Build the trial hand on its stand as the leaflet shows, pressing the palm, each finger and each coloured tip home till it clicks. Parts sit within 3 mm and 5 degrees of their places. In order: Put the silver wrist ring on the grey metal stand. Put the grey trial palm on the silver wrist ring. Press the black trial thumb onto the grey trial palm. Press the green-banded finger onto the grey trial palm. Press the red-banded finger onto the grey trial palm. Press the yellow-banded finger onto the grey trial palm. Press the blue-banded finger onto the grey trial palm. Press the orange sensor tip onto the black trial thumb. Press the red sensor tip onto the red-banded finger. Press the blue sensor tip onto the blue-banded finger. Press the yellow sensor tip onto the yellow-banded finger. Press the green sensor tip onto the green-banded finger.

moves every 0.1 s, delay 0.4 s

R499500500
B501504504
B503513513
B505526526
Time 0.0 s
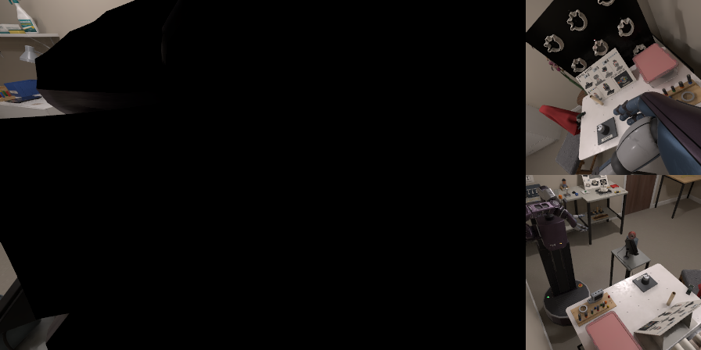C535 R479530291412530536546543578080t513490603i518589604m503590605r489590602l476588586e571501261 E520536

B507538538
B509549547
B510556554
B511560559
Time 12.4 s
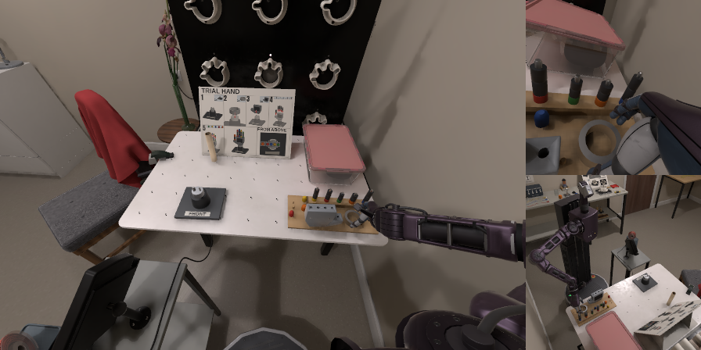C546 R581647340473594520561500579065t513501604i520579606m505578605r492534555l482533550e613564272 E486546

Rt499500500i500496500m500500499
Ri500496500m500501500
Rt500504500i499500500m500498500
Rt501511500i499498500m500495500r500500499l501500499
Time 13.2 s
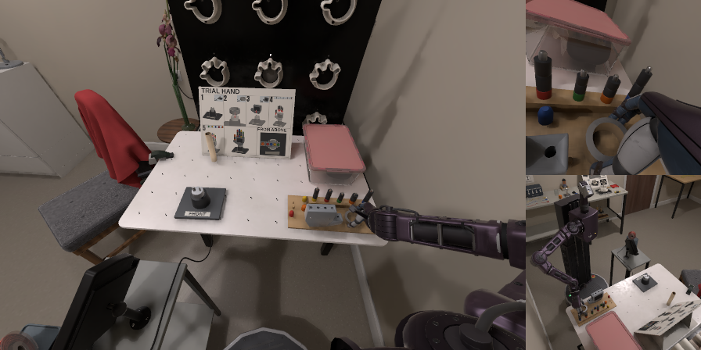C546 R580649341473594520561500579054t512506604i520573606m505573605r492534555l482533550e612566273 E486546

R499479500r500500498
R497464501r500500498l500500498
R493454503500499500500
R483452508500496500500r500500498l500501498
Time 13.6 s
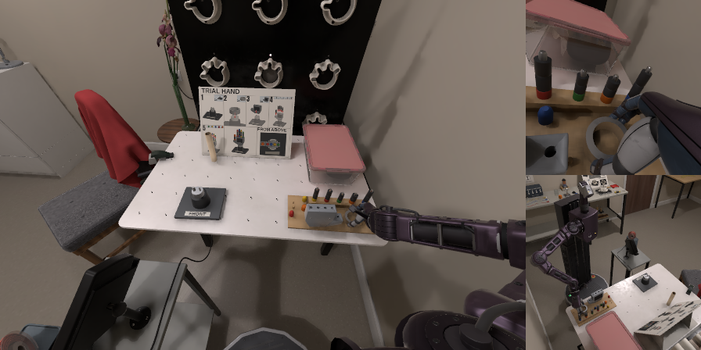C546 R580649341473594520561500579051t513509605i520572606m505572605r492534553l483533547e612566273 E486546

R472456513500494500500
R463464516500493501500
R457472518500492501500r500501498l500501499
R453478518500491500500
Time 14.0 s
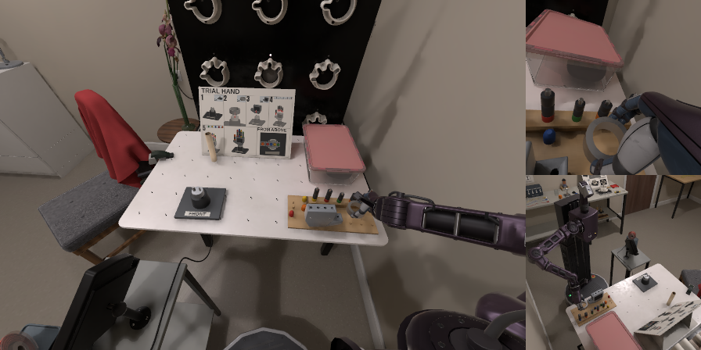C546 R577631343473594520559500581051t513509604i520572606m505572605r492533550l482533545e614560269 E486546

R450482517500491500500
R449486516500491500500e479511535
R449489516501491500500e477508535
R447491515501491500500r500501499l500501499
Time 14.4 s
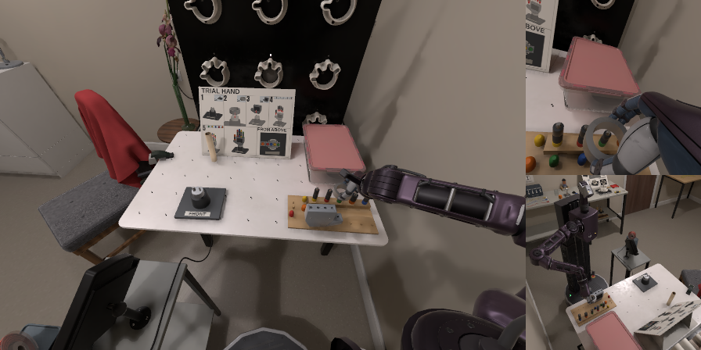C546 R560619349471594517550500587051t513509604i520572606m505572605r492534548l482535544e611563277 E486546

R446493513500491500500
R446495511500491500500
R446496510501491500500
R447497509501492500500
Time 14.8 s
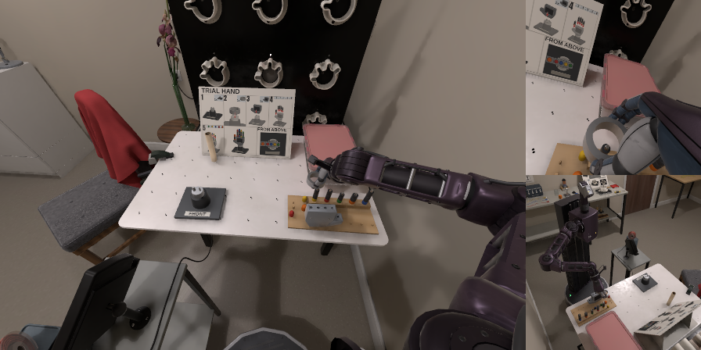C546 R539614356469594513538500592051t513509604i520572606m505572605r492535548l482535543e601567292 E486546

R446499508500492501500
R446500506500491501500e463504523
R445501505500491500500e459503522
R445502504501491500500e459503519
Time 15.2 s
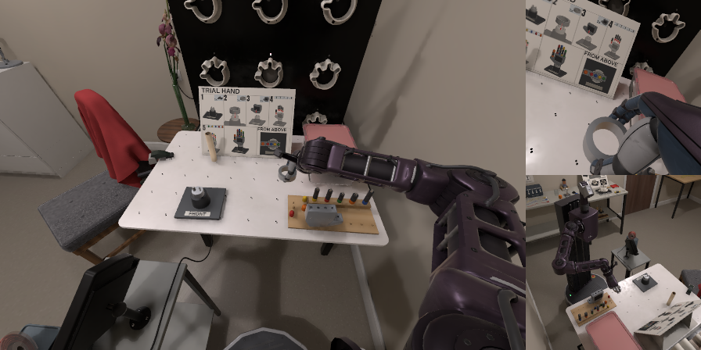C546 R517612360468594509526500597051t513509604i520572606m505572605r492535547l482536543e587571304 E486546

R445504502501491500500
R445505501501491500500
R445506500500492500500
R446507499500492501500
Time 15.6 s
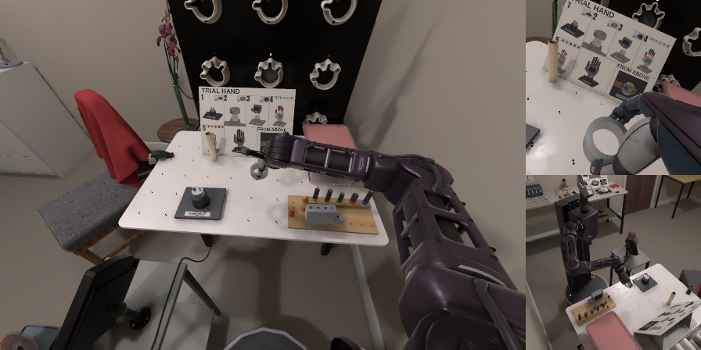C546 R494613362467594504514501599051t513509604i520572606m505572605r492535547l482536543e570573313 E486546

R446509498501491501500e456503505
R447511496501491500500
R448513495501492500500
R454517494500493501500
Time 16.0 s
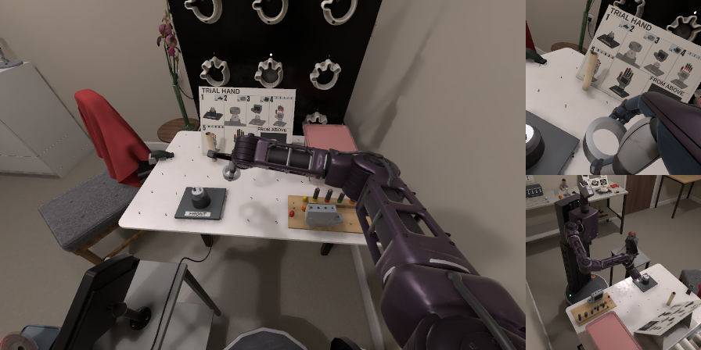C546 R471616362466594500501501600051t513509604i520572606m505572605r492535547l482536543e551576317 E486546

R465520494500495501500
R480517495
R492508497501499500500
hold
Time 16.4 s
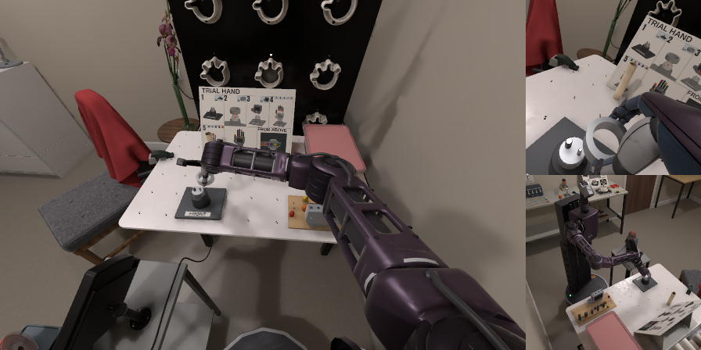C546 R450622360466594496489501599051t513509604i520572606m505572605r492535547l482536543e533578317 E486546

hold
R500500499
hold
hold
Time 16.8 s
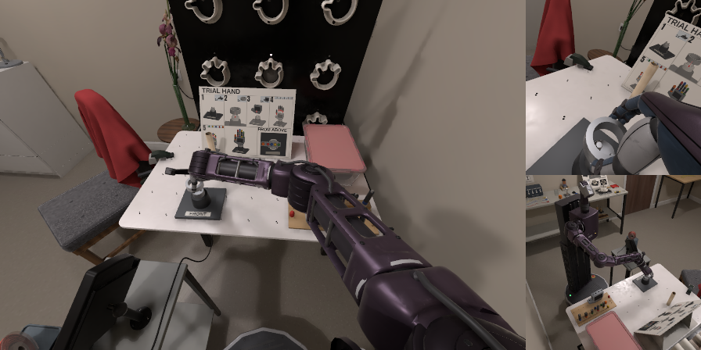C546 R445626359466594495486500599051t513509604i520572606m505572605r492535547l482536543e527580315 E486546

R500500498
hold
hold
hold
R501498497
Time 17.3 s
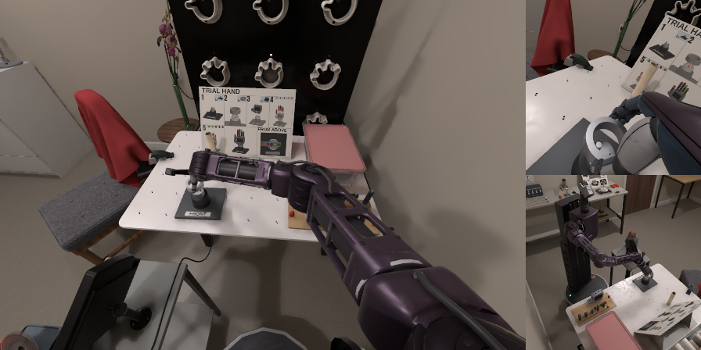C546 R445627359466594495486500599051t513509604i520572606m505572605r492535547l482536543e528581315 E486546

R503498495
R502502496500500499500
R500507498
R499510499
R500511498e499503499
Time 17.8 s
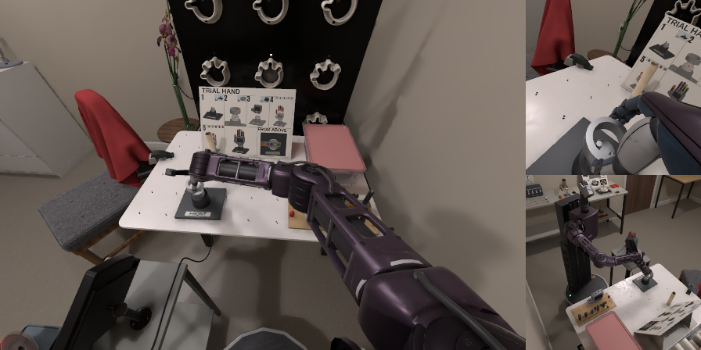C546 R446626359466594495486500599051t513509604i520572606m505572605r492535547l482536543e529581315 E486546

R500511499e499503499
R500510499e499505498
R499510499e498505498
R500510499
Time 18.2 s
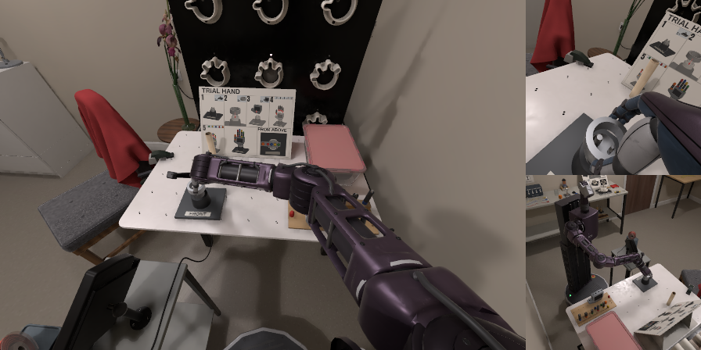C546 R446630358467594495486500599051t513509604i520572606m505572605r492535547l482536543e528582315 E486546

R500508499
R500505499
hold
hold
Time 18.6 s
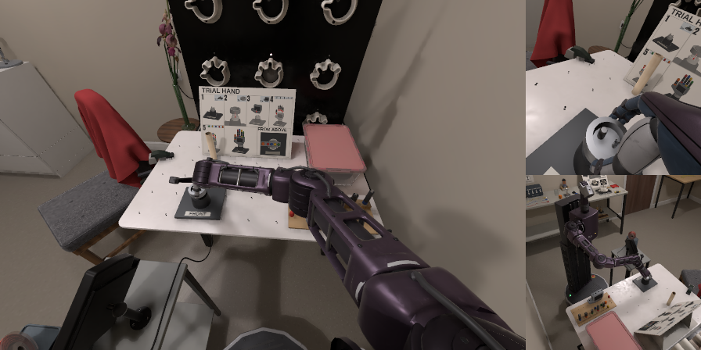C546 R446634358467594495486500599051t513509604i520572606m505572605r492535547l482536543e528584314 E486546

R499501499t501512499i499495500m500494499r500501500
Rt500504500i500498500m500498500r500501500
Rt500499500i500501500m500501500r500499500
Rt500497500i500503500m500503500r500499500
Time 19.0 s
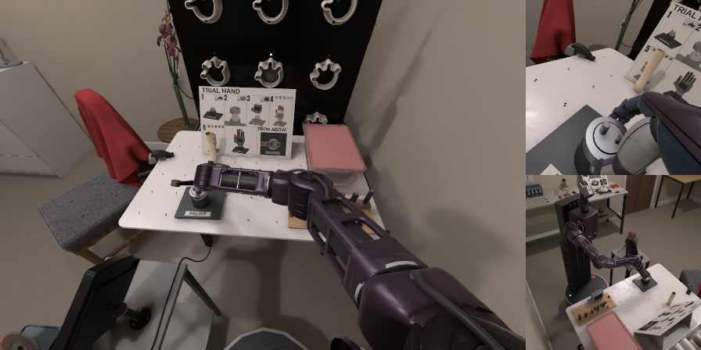C546 R446636358467594495486500599051t513508604i520572606m505572605r492535547l482536543e527585314 E486546

Rt500495500i500505500m500505500
Rt500493500i500506500m500506500r500499503l500499503
Rt500495500i500502500m500503500l501498504
Rt500498500r500499506l501497504
Rm500499500l500499503
R500499499l500500503
